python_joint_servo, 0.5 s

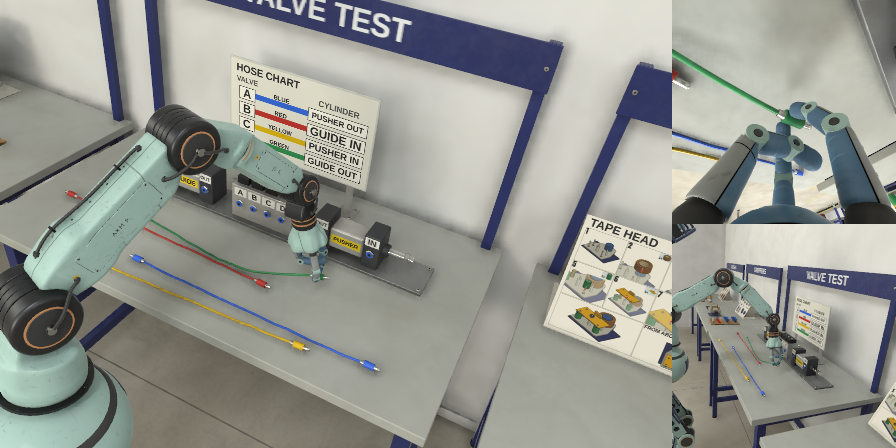R joints 19 41 85 -13 41 65, 546 -243 62, 6 -22 -97, 25 -94 22, 24, tips 0 29 102, 14 8 149, -13 7 148. Torso joints 291. Base. Camera -435 -690 1032, 74 30 -60, 45 -89 11
arm.servo_j([0.334, 0.718, 1.481, -0.224, 0.712, 1.139])
arm.gripper.move(0.024)
arm.move_thumb(0.000, 0.029, 0.102)
arm.move_index(0.014, 0.008, 0.149)
arm.move_middle(-0.013, 0.007, 0.148)
torso.move(0.291)
base.move(0.000, 0.000, 0.000)

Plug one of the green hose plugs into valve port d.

arm.servo_j([0.308, 0.703, 1.499, -0.214, 0.687, 1.026])
arm.gripper.move(0.009)
arm.move_index(0.010, 0.007, 0.148)
arm.move_middle(-0.009, 0.006, 0.147)
